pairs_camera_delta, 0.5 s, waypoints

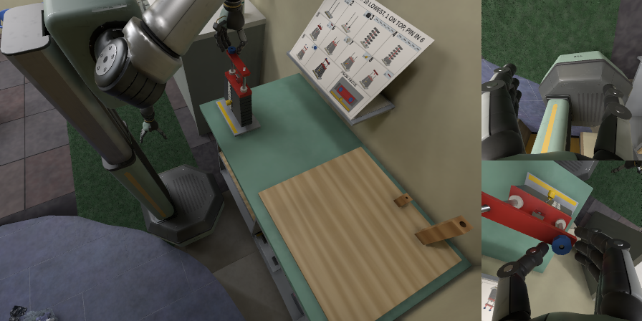R -34 -443 896, -4 49 87, -84 -48 24, 40, tips 0 -30 145, 23 27 146, 0 28 146, -23 28 147. L -573 -148 1505, -12 65 75, 97 -8 22, 126, tips 0 76 145, 23 -74 147, 0 -74 147, -23 -74 147. Base. Camera 1701, 2 -51 -86

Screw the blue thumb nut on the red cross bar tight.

R: position x=+0 y=+1 z=+0 rotation rx=+1.4 ry=-34.3 rz=-57.5 thumb thumb_x=+0 thumb_y=+0 thumb_z=+0 index index_x=+0 index_y=+0 index_z=+0 middle middle_x=+0 middle_y=+0 middle_z=+0 ring ring_x=+0 ring_y=+0 ring_z=+0 | L: position x=+0 y=+0 z=+0 | base forward=+0 left=+0 turn_left=+0.0
